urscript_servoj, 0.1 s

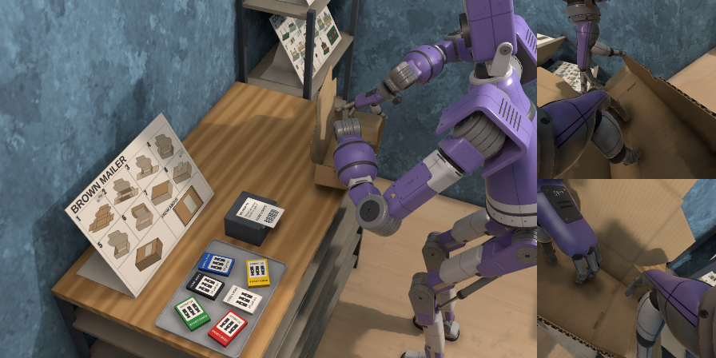R joints 70 58 -67 134 30 -78 65, 421 -152 871, -3 -1 -100, 99 13 -3, 96, tips -26 -19 106, 21 91 125, 5 158 97, -12 91 121. L joints 61 31 -52 111 57 -68 -28, 432 -1 838, 14 1 -99, -13 99 -1, 54, tips 15 -12 124, 21 -82 125, 4 -82 125, -13 -82 122. Torso joints 430. Base. Camera 67 1389 2067, 30 -66 -68, -91 -41 0
servoj([1.2299, 1.0063, -1.1697, 2.3318, 0.5291, -1.3585, 1.1360]) # right
rq_move(0) # right
set_thumb([-0.026, -0.019, 0.106]) # right
set_index([0.021, 0.091, 0.125]) # right
set_middle([0.005, 0.158, 0.097]) # right
set_ring([-0.012, 0.091, 0.121]) # right
servoj([1.0613, 0.5333, -0.9114, 1.9310, 0.9920, -1.1937, -0.4849]) # left
rq_move(111) # left
set_thumb([0.015, -0.012, 0.124]) # left
set_index([0.021, -0.082, 0.125]) # left
set_middle([0.004, -0.082, 0.125]) # left
set_ring([-0.013, -0.082, 0.122]) # left
set_torso([0.430])
set_base([0.000, 0.000, 0.0000])

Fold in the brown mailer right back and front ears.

servoj([1.2308, 1.0055, -1.1695, 2.3327, 0.5306, -1.3599, 1.1364]) # right
set_thumb([-0.014, -0.026, 0.109]) # right
set_index([0.021, 0.092, 0.125]) # right
set_middle([0.004, 0.161, 0.092]) # right
set_ring([-0.012, 0.091, 0.122]) # right
servoj([1.0828, 0.5418, -0.9002, 1.9535, 1.0231, -1.2367, -0.4609]) # left
rq_move(114) # left
set_thumb([0.015, -0.015, 0.124]) # left
set_index([0.022, -0.085, 0.126]) # left
set_middle([0.004, -0.081, 0.125]) # left
